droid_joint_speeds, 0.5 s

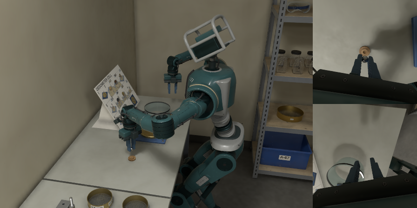R joints 117 73 -115 136 -83 85 -52, 311 -268 131, 0 1 -100, -92 -39 0, 30. L joints 110 76 -120 121 89 -78 14, 363 337 70, -1 0 -100, -49 -87 1, 17. Torso joints 343. Base. Camera -175 1576 989, 28 -85 -45, -95 -30 -1

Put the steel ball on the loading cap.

[0.00, 0.00, 0.00, 0.00, 0.00, 0.00, 0.00, 0.73, 0.19, -0.35, 0.17, 0.17, 0.30, -0.15, 0.46, 0.99, 0.000, 0.000, 0.000, 0.000]
